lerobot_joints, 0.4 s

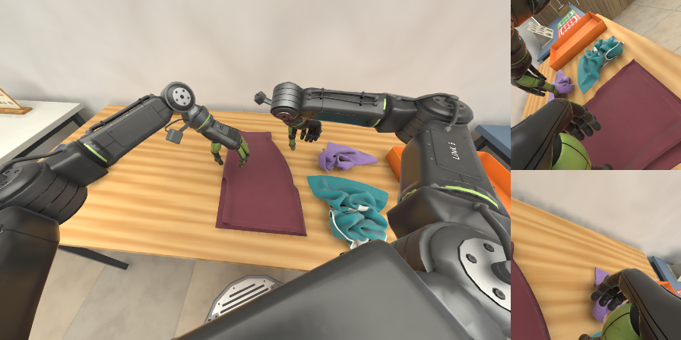R joints 91 56 -89 114 57 -115 114, 455 -338 141, -5 -8 -100, 42 -91 6, 48, tips 15 15 124, 21 78 125, 4 78 125, -13 79 122, -28 80 109. L joints 84 7 -78 70 110 -76 -56, 458 -95 134, 1 0 -100, 43 90 0, 48, tips 15 -16 125, 21 -78 125, 4 -78 125, -13 -78 122, -27 -81 109. Torso joints 364. Base. Head -22 50. Camera 95 -31 528, 59 -24 -77, -38 -93 0
{"right_j1.pos": 90.7, "right_j2.pos": 55.9, "right_j3.pos": -88.8, "right_j4.pos": 114.4, "right_j5.pos": 57.1, "right_j6.pos": -115.4, "right_j7.pos": 114.3, "right_grip.pos": 50, "right_thumb_x.pos": 14.6, "right_thumb_y.pos": 15.4, "right_thumb_z.pos": 124.2, "right_index_x.pos": 21.1, "right_index_y.pos": 78.1, "right_index_z.pos": 125.4, "right_middle_x.pos": 3.5, "right_middle_y.pos": 78.4, "right_middle_z.pos": 125.3, "right_ring_x.pos": -12.6, "right_ring_y.pos": 78.8, "right_ring_z.pos": 121.6, "right_little_x.pos": -27.8, "right_little_y.pos": 80.2, "right_little_z.pos": 109.2, "left_j1.pos": 83.6, "left_j2.pos": 7.4, "left_j3.pos": -77.8, "left_j4.pos": 70.1, "left_j5.pos": 110.0, "left_j6.pos": -76.2, "left_j7.pos": -55.8, "left_grip.pos": 50, "left_thumb_x.pos": 14.6, "left_thumb_y.pos": -15.6, "left_thumb_z.pos": 124.7, "left_index_x.pos": 21.1, "left_index_y.pos": -78.2, "left_index_z.pos": 125.3, "left_middle_x.pos": 4.1, "left_middle_y.pos": -78.3, "left_middle_z.pos": 125.5, "left_ring_x.pos": -12.6, "left_ring_y.pos": -78.5, "left_ring_z.pos": 121.9, "left_little_x.pos": -27.2, "left_little_y.pos": -80.6, "left_little_z.pos": 109.2, "t1.pos": 364.4, "forward.pos": 0.0, "left.pos": 0.0, "turn_left.pos": 0.0, "pan.pos": -22.1, "tilt.pos": 50.0}

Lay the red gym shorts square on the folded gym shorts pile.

{"right_j1.pos": 100.5, "right_j2.pos": 51.1, "right_j3.pos": -103.3, "right_j4.pos": 111.6, "right_j5.pos": 71.2, "right_j6.pos": -115.2, "right_j7.pos": 137.9, "right_grip.pos": 50, "right_thumb_x.pos": 14.7, "right_thumb_y.pos": 15.9, "right_thumb_z.pos": 124.2, "right_index_x.pos": 21.1, "right_index_y.pos": 78.7, "right_index_z.pos": 125.4, "right_middle_x.pos": 3.6, "right_middle_y.pos": 78.6, "right_middle_z.pos": 125.2, "right_ring_x.pos": -12.6, "right_ring_y.pos": 78.5, "right_ring_z.pos": 121.6, "right_little_x.pos": -27.8, "right_little_y.pos": 81.2, "right_little_z.pos": 109.2, "left_j1.pos": 83.2, "left_j2.pos": 6.3, "left_j3.pos": -78.2, "left_j4.pos": 63.6, "left_j5.pos": 111.0, "left_j6.pos": -77.8, "left_j7.pos": -62.3, "left_grip.pos": 50, "left_thumb_x.pos": 14.7, "left_thumb_y.pos": -15.8, "left_thumb_z.pos": 124.8, "left_index_x.pos": 21.0, "left_index_y.pos": -78.4, "left_index_z.pos": 125.3, "left_middle_x.pos": 4.1, "left_middle_y.pos": -78.4, "left_middle_z.pos": 125.5, "left_ring_x.pos": -12.6, "left_ring_y.pos": -79.1, "left_ring_z.pos": 121.9, "left_little_x.pos": -27.0, "left_little_y.pos": -80.6, "left_little_z.pos": 109.2, "t1.pos": 364.8, "forward.pos": 0.0, "left.pos": -0.1, "turn_left.pos": 0.0, "pan.pos": -22.1, "tilt.pos": 50.0}
